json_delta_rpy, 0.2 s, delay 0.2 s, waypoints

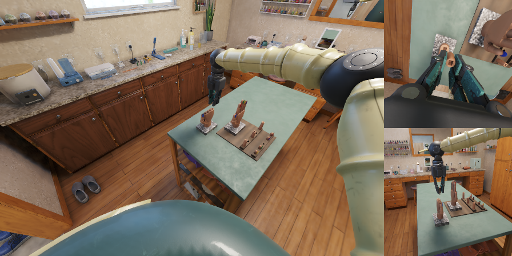R 716 392 211, -1 -1 -100, -11 -99 1, 16. Base. Camera 112 53 685, 54 45 -72, 64 -77 0

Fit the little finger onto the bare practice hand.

{"arm": {"position": {"x": -0.3, "y": 12.8, "z": -26.0}, "rotation": {"roll": 0.9, "pitch": -0.4, "yaw": 0.0}, "grip": 0.08}, "base": {"forward": 0.1, "left": 0.0, "turn_left": 0.0}}
